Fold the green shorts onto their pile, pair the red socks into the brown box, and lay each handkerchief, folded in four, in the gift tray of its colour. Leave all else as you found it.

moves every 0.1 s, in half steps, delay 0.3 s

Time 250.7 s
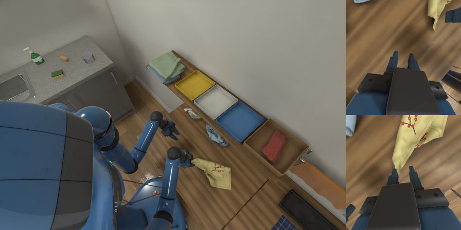C557 R507767330541591507517500401032e466736251 L483764373547587482465500406030e414740320

R536494458500468498500 L516502472
R534494458500468498500 L516504474
R531496462500468498500 L514504472
R529498465500466498500 L514502472500500502500
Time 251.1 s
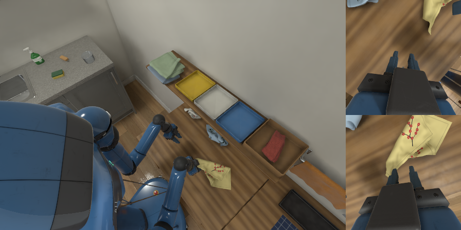C557 R514764322539590518542500409032e466738240 L486764367546587483464501407030e412740318

R528498469500466498500 L514502472
R528500471500468498496 L514504472
R530502474502468498500 L514504470
R530504474502468500500 L514504470
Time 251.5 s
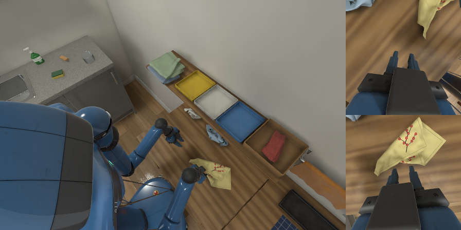C557 R521764313534590528563500423032e464740232 L490765361545588483464500407030e410740317

R531504476500468500506 L514506470
R533506476500466498500 L514506470
R533506476500466498500 L514506470
R533508478500468498500 L516506468500500500500
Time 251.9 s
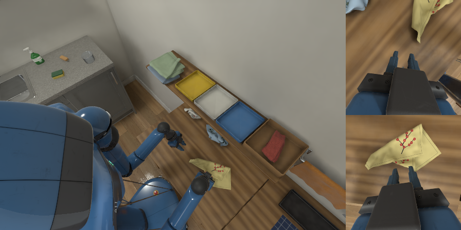C557 R527764307526589537581501441028e463740228 L493766355545588483464500407030e408739316

R535510478502468500500 L515508466
R535512476502468500500 L515508466500500502500
R535512478500468498500 L514508468
R531512482500470498497 L514506472
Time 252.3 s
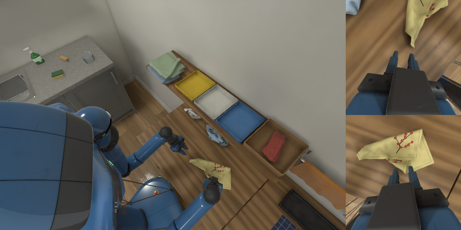C557 R535766302517589543593500463028e466740229 L496768348545588483464500407030e405739316

R526510485500478500507 L509504475
R518508488500484500500 L506504483
R509504493 L503502490
hold
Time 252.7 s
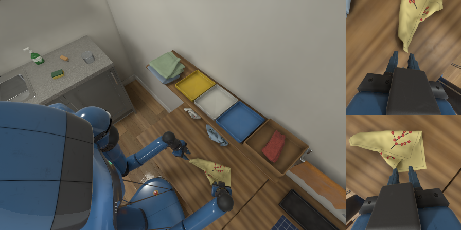C557 R542768297506588547599500487028e472739232 L499769341544588483464500407030e404739318

hold
hold
hold
R501502504500498500500 L502502498500498500500
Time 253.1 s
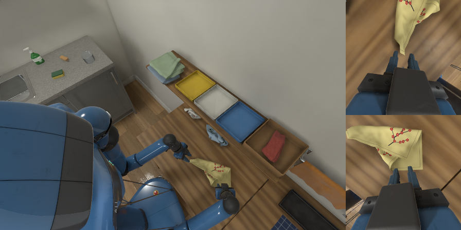C557 R545769296503588547600500494025e475738232 L500770338544588483464500407030e403739318

R503504508498496500500 L504504497500496500500
R506506513498496500500 L509506495500492500500
R508510517496496499505 L511508493500490500500
R508512519496494499500 L513512494500488500500
R508512519496494499500 L513514494500486500500
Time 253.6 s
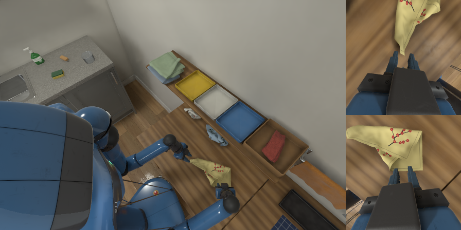C557 R545770297502588547600500495025e476738233 L501770338544588484466500406030e403739318

R506514519496494499500 L513514494500486500500
R506516519496494499500 L511516493500486500500
R506518517496494499500 L511518495500486500500
R506518517496494499506 L510518497500486500505
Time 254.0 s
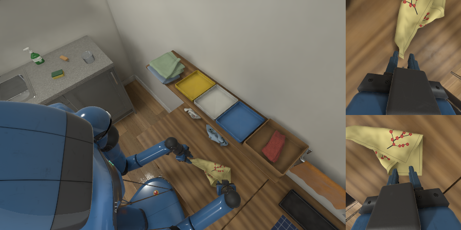C557 R547773301500590544600500499030e479737236 L504773337545588488474500403030e403739319

R504518517496494499500 L510520499500490500500
R502520514 L508522499500494500500
R502522512 L506520499
R501520510 L504518499500500498497
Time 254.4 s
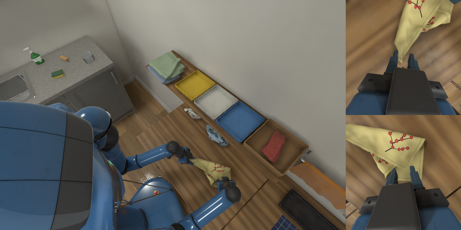C557 R548777305499591541600500504036e482736239 L506777335546588493485500401030e403739320

R499514508 L502514500
R499508504 L502510500500500500500
R500504502
hold
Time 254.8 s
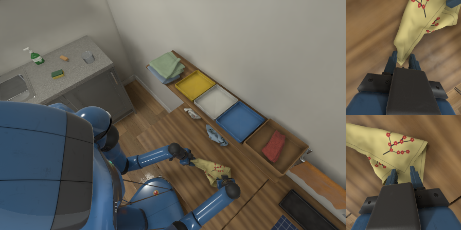C557 R549781308498591540600500506036e484736240 L508782335547588494488500401035e403739320

hold
hold
hold
R500498500500500502494 L498504500500500500495
